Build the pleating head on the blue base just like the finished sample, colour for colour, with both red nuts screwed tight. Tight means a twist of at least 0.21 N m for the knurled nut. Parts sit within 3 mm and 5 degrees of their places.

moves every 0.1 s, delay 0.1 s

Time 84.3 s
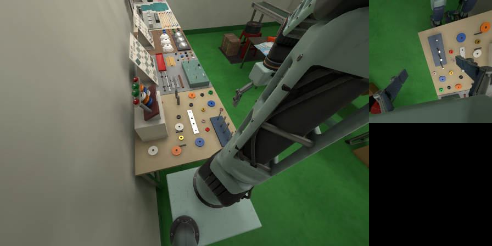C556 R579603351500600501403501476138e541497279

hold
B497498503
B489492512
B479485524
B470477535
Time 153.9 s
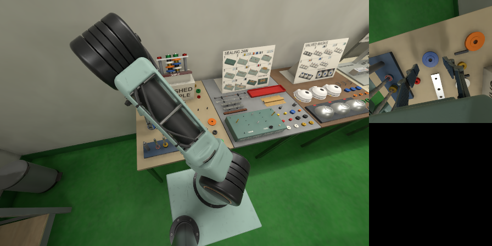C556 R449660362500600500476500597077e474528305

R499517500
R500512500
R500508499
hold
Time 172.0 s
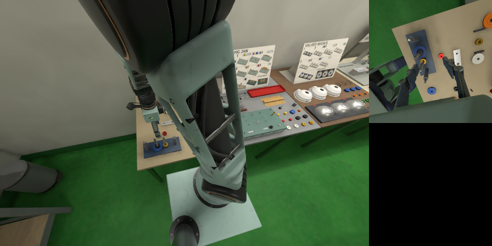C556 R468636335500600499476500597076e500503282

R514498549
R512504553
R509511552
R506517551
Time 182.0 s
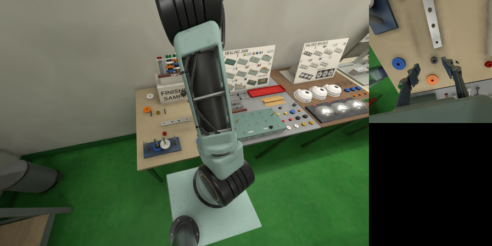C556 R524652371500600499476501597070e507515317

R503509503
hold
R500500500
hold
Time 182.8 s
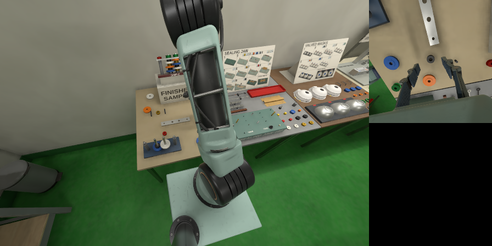C556 R526657374500600500476500597069e508518322

R501520501
R500519500
R500516499
R500511500
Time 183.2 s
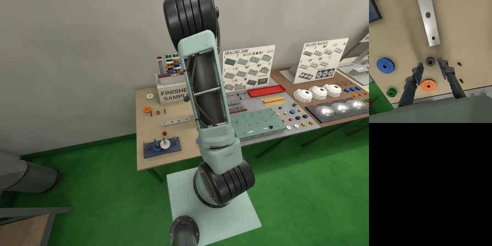C556 R526665374500600499476501597048e508523327

R500507500
R500504500
hold
hold
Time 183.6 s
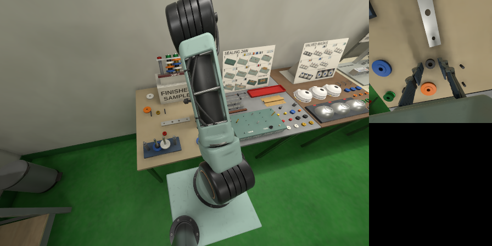C556 R526669374500600500476500597048e508525330

hold
R500500500500500500470
hold
hold
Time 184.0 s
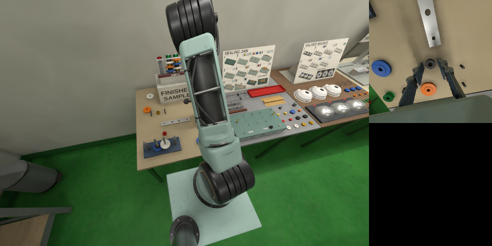C556 R526669374500600500476500597040e508525330

hold
hold
hold
R500495499
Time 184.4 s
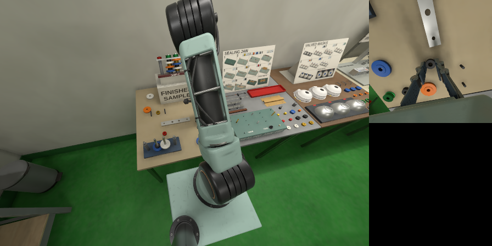C556 R526669374500600500476500597028e508525330

R499487499
R494478494
R485472486
R476470478
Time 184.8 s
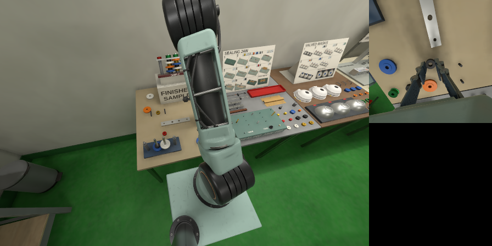C556 R524662372500600500476500597028e508521325

R470471472
R466473468
R465474467
R466475467
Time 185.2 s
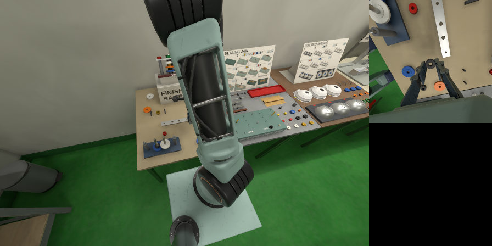C556 R511649359500600501476499597028e504510308

R466474467
R465475467
R464477467
R464480467
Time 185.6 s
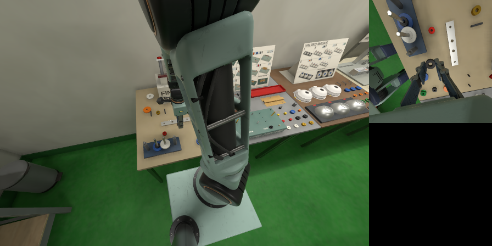C556 R495638344500600501476499597028e506502289

R464485466
R467493469499500500500
R472500474
R480504481
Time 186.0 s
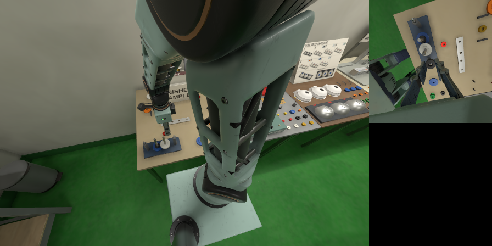C556 R480632330500600500476500597028e512499278

R490507490
R496507496e490502498
R499504499e494502498
Re499500500
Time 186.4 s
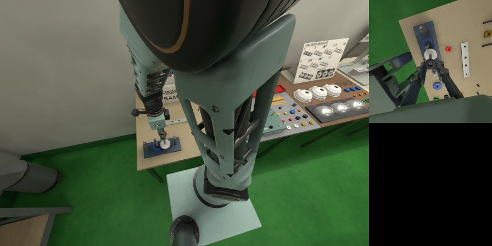C556 R476635325500600499476501597028e509500277

R500500500
hold
hold
hold
R500503500
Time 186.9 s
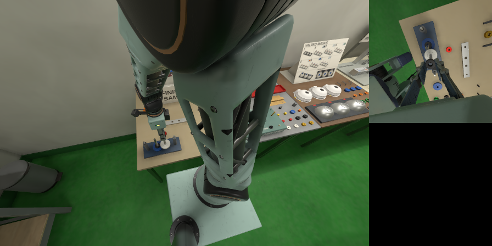C556 R476635325500600499476501597028e508500277

R500507500
R500508501
R499507500
R500510500
